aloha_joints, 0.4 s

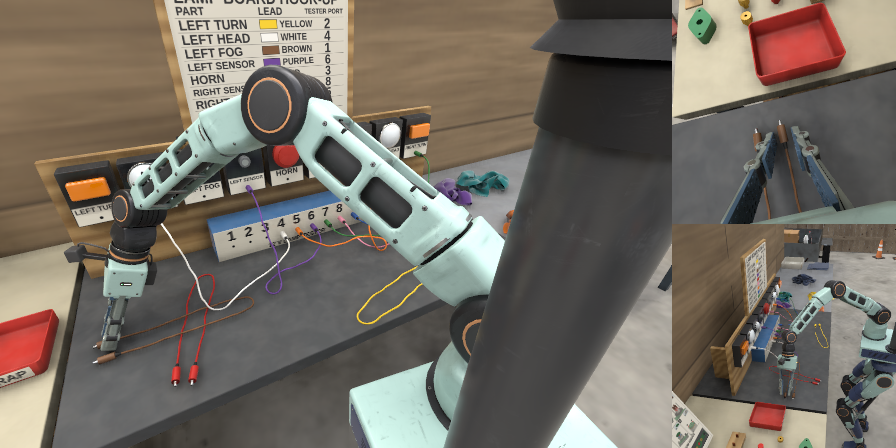R joints -33 54 20 76 10 37 -64, 432 546 25, -8 43 -90, 99 17 0, 28. Torso joints 360. Base. Camera -158 268 558, 81 -28 -52, -33 -94 -1
[-0.580, 0.939, 0.343, 1.335, 0.173, 0.648, -1.116, 0.20, 0.360, 0.000, 0.000, 0.000]

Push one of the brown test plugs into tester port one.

[-0.580, 0.940, 0.343, 1.334, 0.173, 0.648, -1.116, 0.01, 0.360, 0.000, 0.000, 0.000]
